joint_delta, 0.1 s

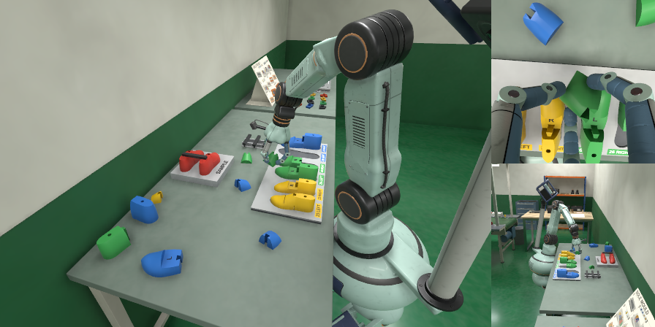R joints 82 -3 129 28 48 52, 97 -343 109, 17 -10 -98, -86 -49 -10, 36, tips 0 -19 144, 27 12 146, -28 12 146. Torso joints 120. Base. Camera 425 396 598, -25 -81 -54, -95 30 -1

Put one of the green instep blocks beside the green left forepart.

R556510495493513689485t500502500i481498493m519497493 B500500500
